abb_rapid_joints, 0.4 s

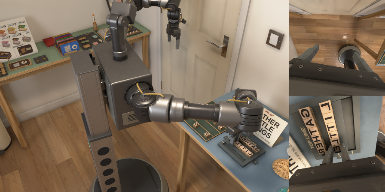R joints 96 39 -115 99 -68 1 48, 523 -308 25, 0 0 -100, -98 -20 0, 23. L joints 124 48 -121 93 -84 21 130, 524 426 225, 0 0 -100, 0 -100 0, 110. Torso joints 680. Base. Camera -189 -1001 1070, 25 73 -63, 93 -36 -4
T_ROB_R: MoveAbsJ [95.7,38.8,-115.5,98.8,-67.7,1.0,47.9], vmax, fine, tool0;
T_ROB_R: g_MoveTo 22.9;
T_ROB_L: MoveAbsJ [123.8,48.2,-121.4,93.4,-83.8,21.5,130.3], vmax, fine, tool0;
T_ROB_L: g_MoveTo 110.0;
Set_torso [679.6];
Set_base [0.0,0.0,0.0];

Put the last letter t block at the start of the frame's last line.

T_ROB_R: MoveAbsJ [95.7,38.9,-115.4,98.8,-67.7,1.0,47.9], vmax, fine, tool0;
T_ROB_R: g_MoveTo 37.9;
